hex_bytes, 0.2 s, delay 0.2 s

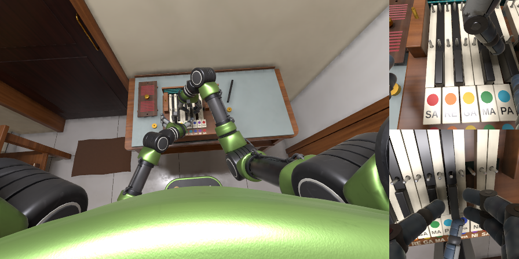R -17 761 403, 9 99 -6, 99 -9 9, 20, tips 0 -19 146, 12 18 147, -12 18 146. L -85 770 359, -5 65 76, 99 11 -2, 126, tips 0 76 145, 12 -74 146, -12 -74 146. Base. Camera 918, 0 93 37, 100 0 0

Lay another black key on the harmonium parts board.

80C7FB850800800800D89800800800800800800800800800800800800800800800006800800800800800800800800800800800800
